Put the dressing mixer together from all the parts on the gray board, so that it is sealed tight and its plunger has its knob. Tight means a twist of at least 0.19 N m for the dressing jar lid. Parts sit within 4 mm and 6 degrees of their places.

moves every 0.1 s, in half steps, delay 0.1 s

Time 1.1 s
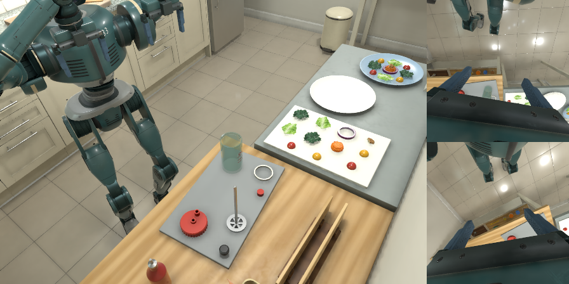C545 R402619455500600500580500561110e355599407 L456620496500600500580500560110e473573569

hold
B504500503
B513502510
B526504520
B539506530
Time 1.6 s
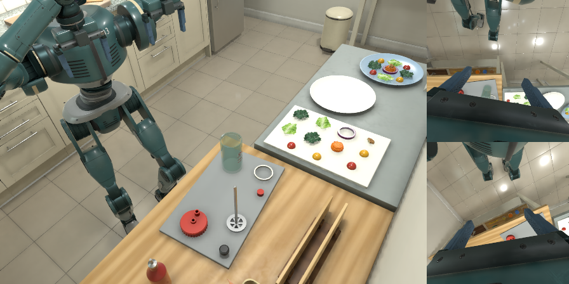C545 R407619452500600500578500563110e362599403 L459619495500600500578500563110e476573568

B550507537
B557509543
B562510547
B563510548
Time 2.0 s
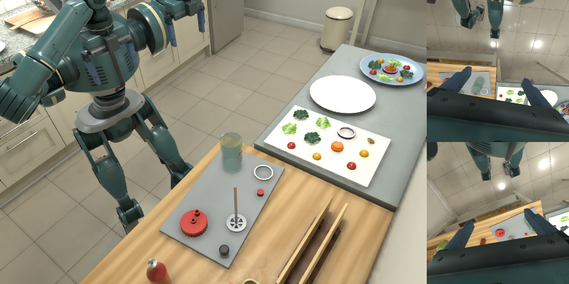C545 R433619441500600500569500572110e395599386 L480620490500600500569500572110e486573565

B561510547
B556509543
B549508538
B539506530
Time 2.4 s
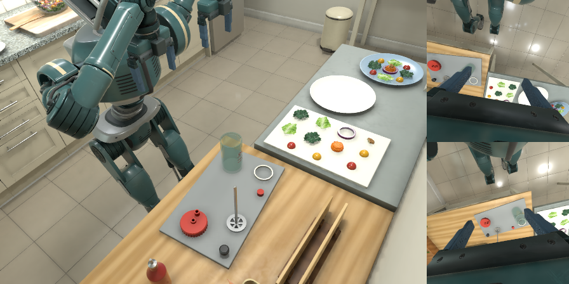C545 R462619433500600500559500580110e430599374 L502620488500600500559500580110e498573562

B528504522
B515502512
hold
hold
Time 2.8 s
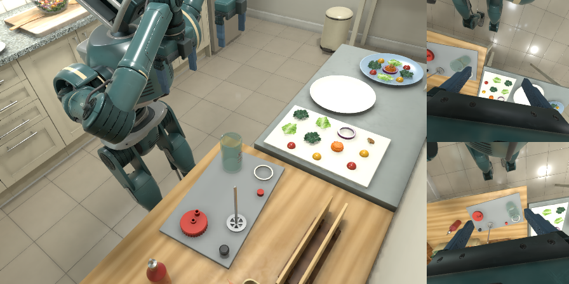C545 R472619431500600500556500583110e442599371 L509620488500600500556500583110e502573562

hold
hold
hold
hold
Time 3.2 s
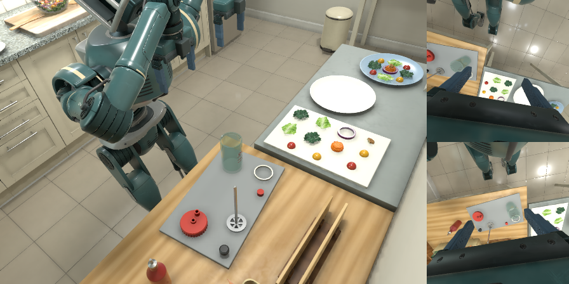C545 R471619431500600500556500583110e442599371 L508620488500600500556500583110e502573562

hold
L502502500
R502500498500502500500e490490497 L504504500498498502500
R504502496500504500500e483484496 L506506499496496504500
R504504496500504500500e483486496 L508506499494494505500
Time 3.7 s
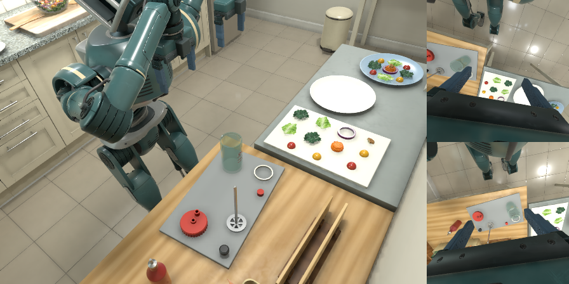C545 R471619431500600500557500582110e440597370 L509620488498600499555502584110e502574563

R503506494500506500500e483490496 L512508497492492505500
R505506491500508500500e483490494 L514512497489490507500
R507506489500510500500e483492494 L516516496487488509500
R507508487500512500500e483492494 L520520496487486511500
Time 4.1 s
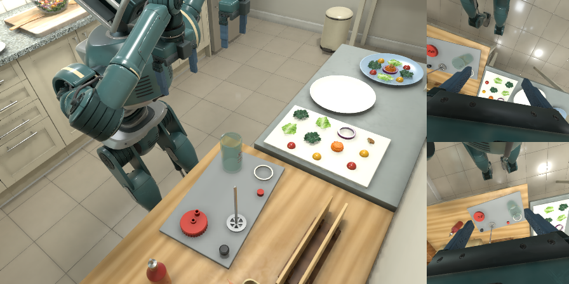C545 R472620429500600500562500579110e437595369 L512623487494599491548511587110e505578566

R509512485500514500500e481494492 L521524494485484514500
R508510483500514500500e481492492 L519524492483484514500
R510512481500516500500e477488494 L519524492483484514500
R512514481500518500500e473484495 L519522492483484514500
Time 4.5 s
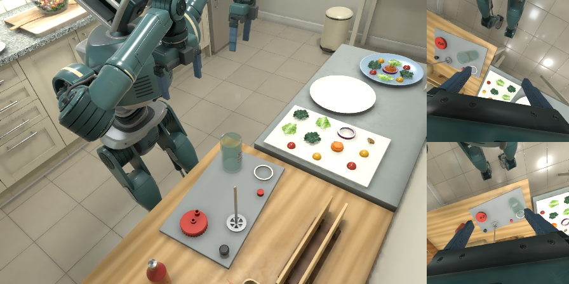C545 R474622426500600500569500573110e433593368 L516627486486597480538524590110e508586570

R512516481500522500500e474484497 L519526492483482514500
R514514478500522500500e481492496 L519528494483482514500
R516516476500522500500 L517528492484484516500
R516518476500522498500 L515526492487484515500
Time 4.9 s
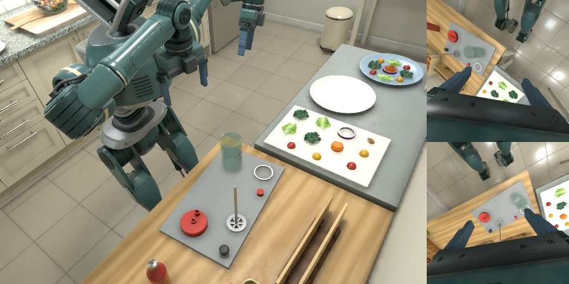C545 R477626421499600500581500559110e429591367 L520634484478591464521540589110e510595575

R510512483500514498500 L510518495493490509500e501514508
L504506498e490488503
R498500500500500500460 Le486478499
R501504494500506500460 L504506498496494504500
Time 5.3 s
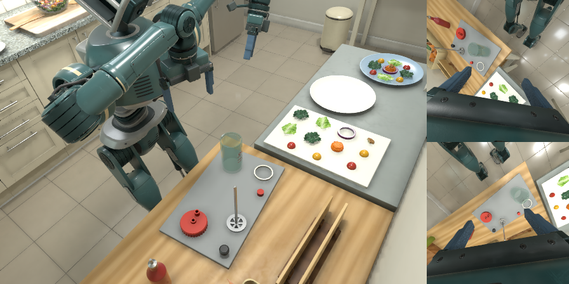C545 R479628419500600500584500554110e428592366 L521636483476589461515544589110e509595576

R510510483500516500460 L512518495489488511500e501522512
R514514476500522500460 L516528494486484516500
R513516474500524500460 L516530494486484516500
R513516474500524500460 L513530491486482516500
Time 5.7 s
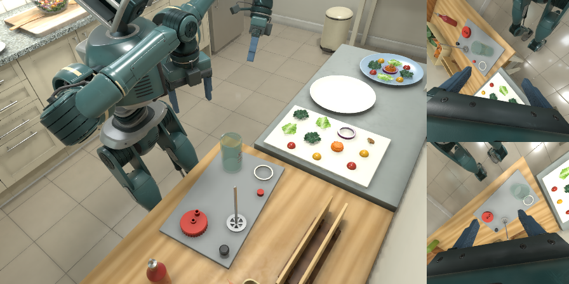C545 R480630415500600500590500543076e427594365 L524640482473583451503551586110e510602579

R515516474500524500500 L509530487488482517500
R517518472500524500500 L505532485488484517500
R517518472500524500500 L505532485488484517500
R515518474500524500500 L505532485488482517500
